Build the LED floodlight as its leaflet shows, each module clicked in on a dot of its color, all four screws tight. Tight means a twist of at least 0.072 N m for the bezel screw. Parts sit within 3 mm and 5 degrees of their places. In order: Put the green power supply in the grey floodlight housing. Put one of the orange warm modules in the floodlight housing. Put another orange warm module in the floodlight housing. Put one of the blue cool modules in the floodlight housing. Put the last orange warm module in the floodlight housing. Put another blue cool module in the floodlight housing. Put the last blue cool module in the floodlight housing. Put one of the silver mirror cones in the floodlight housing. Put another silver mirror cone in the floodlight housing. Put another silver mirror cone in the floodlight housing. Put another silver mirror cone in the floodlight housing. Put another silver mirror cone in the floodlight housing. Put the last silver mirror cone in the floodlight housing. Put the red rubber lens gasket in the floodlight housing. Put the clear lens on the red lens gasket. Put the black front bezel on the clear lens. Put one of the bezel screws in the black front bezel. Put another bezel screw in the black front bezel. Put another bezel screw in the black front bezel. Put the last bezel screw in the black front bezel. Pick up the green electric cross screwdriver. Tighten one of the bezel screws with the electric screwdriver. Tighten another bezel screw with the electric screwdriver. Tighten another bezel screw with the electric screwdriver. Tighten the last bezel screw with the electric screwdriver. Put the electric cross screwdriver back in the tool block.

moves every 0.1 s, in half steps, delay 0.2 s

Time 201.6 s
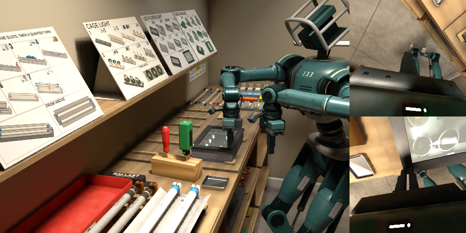C517 R556649628500600500533500594008e565590703 L584638581501600500482500598000e640586532

R498506499
R498506501
R497504503
hold
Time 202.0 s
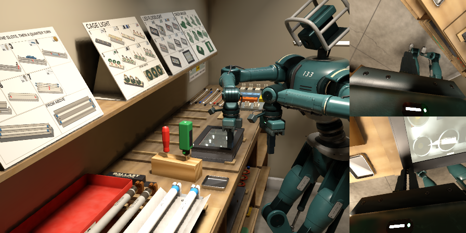C517 R556649628500600500533500594008e565590702 L584638581501600500482500598000e640586532

R499506504
R503506503
R503504503
R504504501
